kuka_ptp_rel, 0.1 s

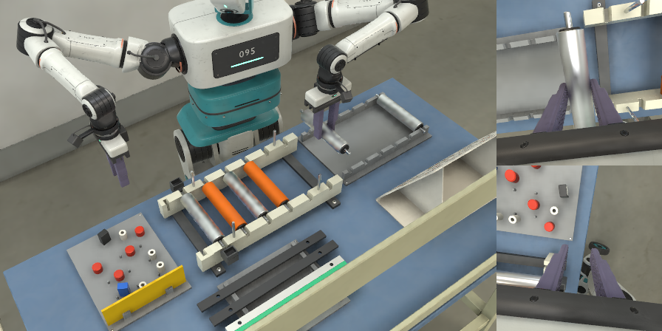R joints 44 119 -41 132 -71 81 -78, 250 -430 159, 0 0 -100, -99 -16 0, 39. L joints 117 46 -106 130 -73 82 -90, 324 165 145, -1 1 -100, 16 -99 -1, 39. Torso joints 380. Base. Camera 1284 -492 1248, -62 27 -74, 42 91 -2

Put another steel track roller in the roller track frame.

L: PTP_REL {A1 -0.53, A2 -4.78, A3 1.36, A4 -3.00, A5 0.95, A6 -0.22, A7 1.78}
L: GRIP(29.9)
